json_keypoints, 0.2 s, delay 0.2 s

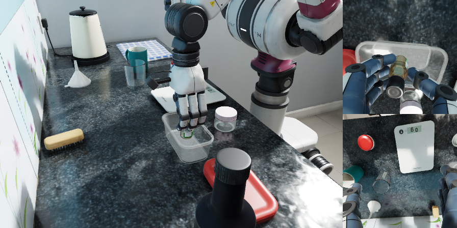R 497 16 1182, 0 0 -100, 0 100 0, 126, tips 0 -75 145, 23 74 147, 0 74 147, -23 74 147. L 591 330 979, -1 5 -100, 0 -100 -5, 27, tips 0 21 144, 23 -15 145, 0 -24 147, -23 -16 145. Camera 816 830 1330, -30 -80 -52, -94 35 -1
{"right": {"points": [496.7, 16.3, 1302.3, 496.7, -57.0, 1182.5, 496.7, 89.1, 1182.2], "thumb": [0.0, -75.3, 145.1], "index": [23.0, 73.6, 146.7], "middle": [0.0, 73.6, 146.7], "ring": [-23.0, 73.6, 146.7]}, "left": {"points": [592.0, 324.0, 1099.3, 591.2, 306.2, 978.4, 591.3, 353.0, 980.6], "thumb": [0.0, 20.7, 143.6], "index": [23.0, -15.0, 144.9], "middle": [0.0, -23.9, 146.9], "ring": [-23.0, -15.7, 145.2]}}

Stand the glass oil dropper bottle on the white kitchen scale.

{"right": {"points": [496.7, 16.2, 1302.3, 496.7, -57.1, 1182.4, 496.8, 89.0, 1182.2]}, "left": {"points": [591.9, 323.7, 1152.8, 590.7, 314.3, 1032.2, 590.7, 346.1, 1033.9], "thumb": [0.0, 13.7, 141.6], "index": [23.0, -14.2, 144.6], "middle": [0.0, -13.7, 144.7], "ring": [-23.0, -14.5, 145.3]}}
